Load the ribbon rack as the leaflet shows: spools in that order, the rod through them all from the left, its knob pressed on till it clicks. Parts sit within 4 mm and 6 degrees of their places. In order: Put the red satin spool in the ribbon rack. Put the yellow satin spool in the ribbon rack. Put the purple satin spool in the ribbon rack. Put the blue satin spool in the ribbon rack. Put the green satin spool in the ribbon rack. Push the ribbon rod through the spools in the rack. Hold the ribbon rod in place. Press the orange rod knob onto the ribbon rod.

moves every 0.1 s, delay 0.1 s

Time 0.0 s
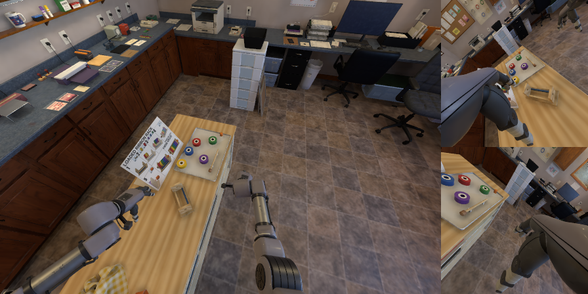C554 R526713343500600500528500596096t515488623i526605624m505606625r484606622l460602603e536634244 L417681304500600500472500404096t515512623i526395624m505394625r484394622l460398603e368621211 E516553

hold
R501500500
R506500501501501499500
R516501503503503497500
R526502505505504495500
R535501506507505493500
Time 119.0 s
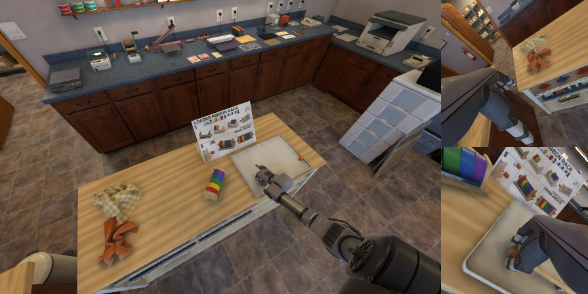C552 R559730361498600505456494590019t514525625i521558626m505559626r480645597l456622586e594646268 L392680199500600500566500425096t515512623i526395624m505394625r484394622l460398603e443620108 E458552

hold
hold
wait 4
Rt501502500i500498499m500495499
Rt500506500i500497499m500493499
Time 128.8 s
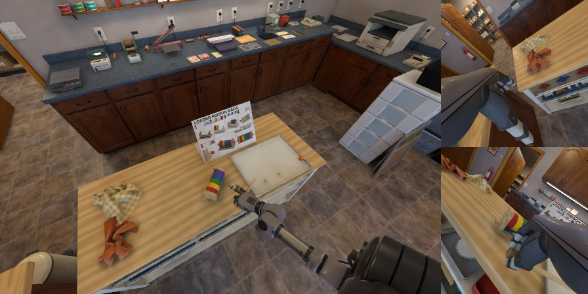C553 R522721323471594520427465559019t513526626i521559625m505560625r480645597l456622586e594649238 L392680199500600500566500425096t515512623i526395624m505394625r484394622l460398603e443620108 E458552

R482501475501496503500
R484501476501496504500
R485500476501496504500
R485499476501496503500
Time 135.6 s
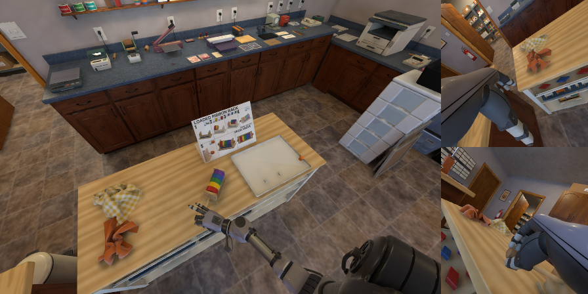C553 R472718300438576517430436531019t513526626i521559625m505560625r480645597l456622586e568656235 L392680199500600500566500425096t515512623i526395624m505394625r484394622l460398603e443620108 E458552

R501500506
R501500506
R502500505
R503500505
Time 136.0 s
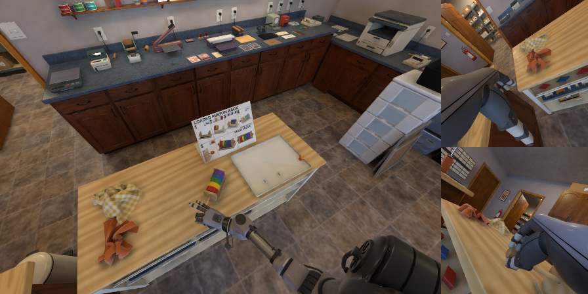C553 R473718302438576517430436531019t513526626i521559625m505560625r480645597l456622586e568656237 L392680199500600500566500425096t515512623i526395624m505394625r484394622l460398603e443620108 E458552

R503500505
R502500505
R501501505
R502501506
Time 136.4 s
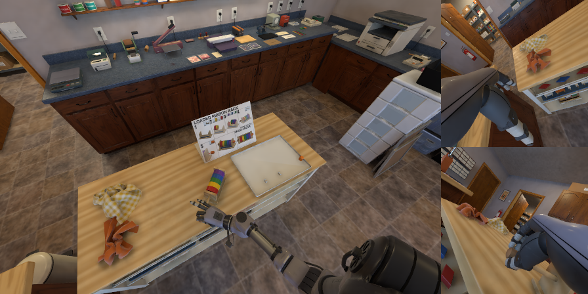C553 R474718304438576518430436531019t513526626i521559625m505560625r480645597l456622586e569656239 L392680199500600500566500425096t515512623i526395624m505394625r484394622l460398603e443620108 E458552

R502500506
R502500506
R502500506
R502500507
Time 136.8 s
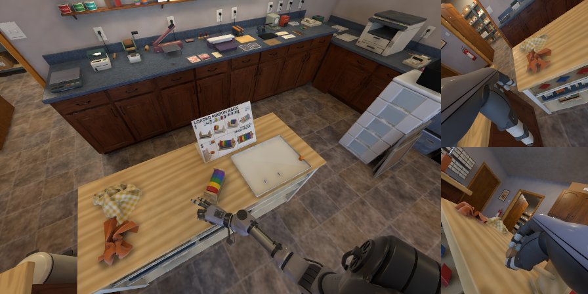C553 R475718306438576517430436531019t513526626i521559625m505560625r480645597l456622586e570656242 L392680199500600500566500425096t515512623i526395624m505394625r484394622l460398603e443620108 E458552

R502500506
R502501505501500499500
R502501505
R502500506
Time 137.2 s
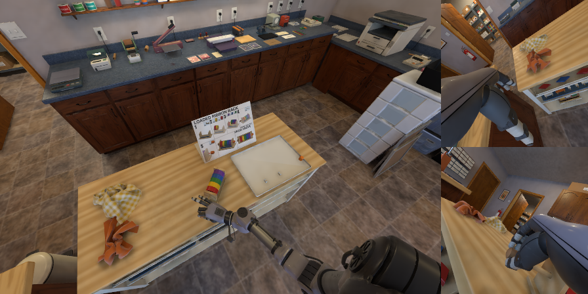C553 R475718309438576518430436531019t513526626i521559625m505560625r480645597l456622586e570656244 L392680199500600500566500425096t515512623i526395624m505394625r484394622l460398603e443620108 E458552

R502500507
R501500507
R501500506
R502500505
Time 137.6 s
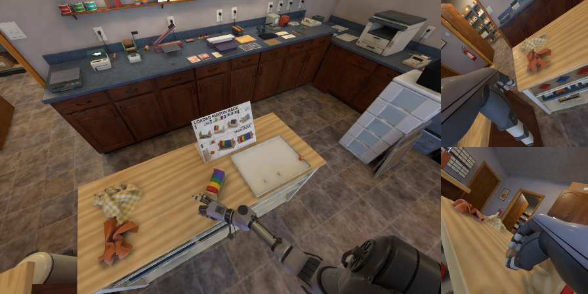C553 R476718312438577518430436531019t513526626i521559625m505560625r480645597l456622586e571656246 L392680199500600500566500425096t515512623i526395624m505394625r484394622l460398603e443620108 E458552

R502500505
R502500505
R502501506
R502501506
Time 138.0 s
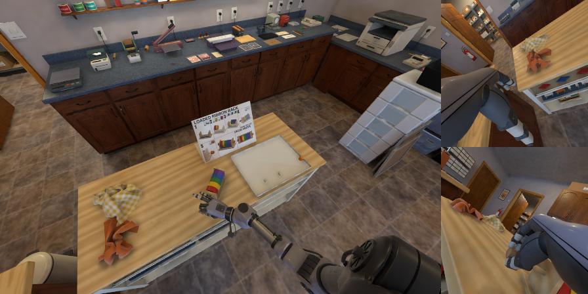C553 R477718314438576518430436531019t513526626i521559625m505560625r480645597l456622586e571656248 L392680199500600500566500425096t515512623i526395624m505394625r484394622l460398603e443620108 E458552

R502500506
hold
hold
hold
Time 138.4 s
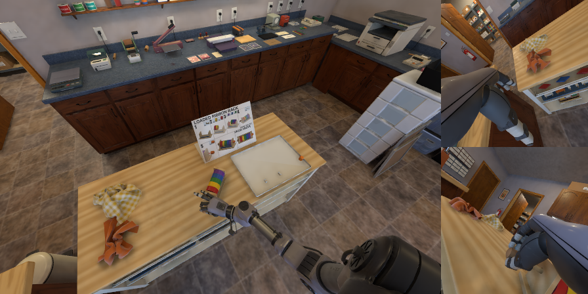C553 R478718316438577518430436531019t513526626i521559625m505560625r480645597l456622586e571656249 L392680199500600500566500425096t515512623i526395624m505394625r484394622l460398603e443620108 E458552

R500500501
R501500503
R502501505
R502501506
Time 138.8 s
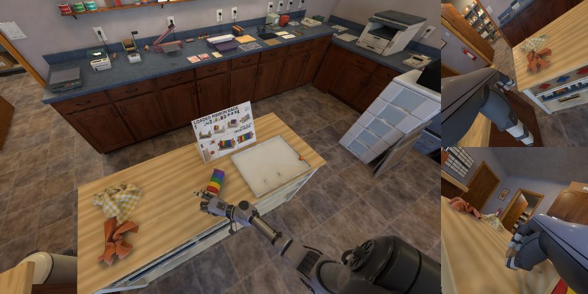C553 R478718316438576518430436531019t513526626i521559625m505560625r480645597l456622586e571656250 L392680199500600500566500425096t515512623i526395624m505394625r484394622l460398603e443620108 E458552

R502501506
R503500506
R503500506
R503501506501500500500
